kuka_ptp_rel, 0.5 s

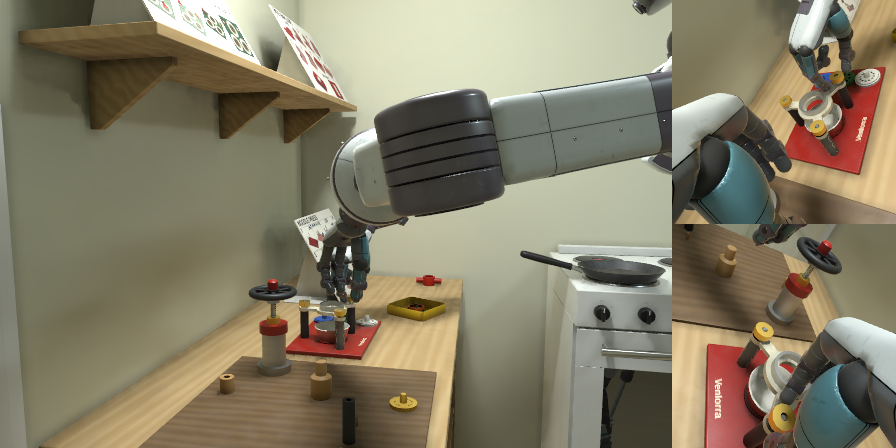R joints 93 49 -93 86 105 -46 -39, 755 -197 114, -1 -1 -100, 41 91 -1, 18, tips 21 31 153, 22 85 155, 9 54 93. L joints 95 45 -91 112 57 -53 38, 676 48 190, 0 0 -100, -80 60 0, 49, tips 21 -23 153, 30 -93 155, 6 -93 154. Torso joints 521. Base. Camera 282 1089 457, 37 -92 -12, -93 -37 -1

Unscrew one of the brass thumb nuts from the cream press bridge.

R: PTP_REL {A1 1.30, A2 2.71, A3 -2.67, A4 10.59, A5 -36.67, A6 3.75, A7 57.87}
R: GRIP(18.1)
L: PTP_REL {A1 0.31, A2 0.06, A3 0.15, A4 0.21, A5 0.06, A6 -0.22, A7 0.04}
L: GRIP(49.4)
SET_torso({t1 -1.6})
